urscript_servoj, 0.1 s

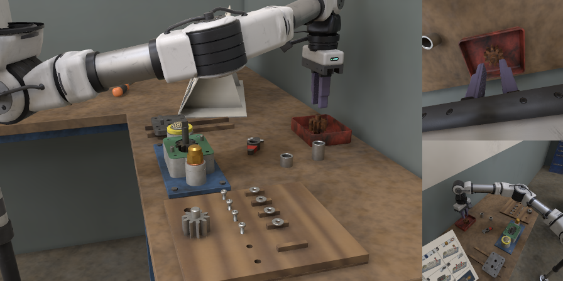R joints 25 100 -87 64 -82 97 -140, 870 87 90, 0 0 -100, 0 100 0, 23. Torso joints 479. Base. Camera 400 -822 383, 21 91 -36, 97 -24 -3
servoj([0.4339, 1.7505, -1.5223, 1.1223, -1.4267, 1.6935, -2.4375])
rq_move(201)
set_torso([0.479])
set_base([0.000, 0.000, 0.0000])

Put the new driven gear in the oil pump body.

servoj([0.5208, 1.7880, -1.4843, 1.2285, -1.3914, 1.7256, -2.4036])
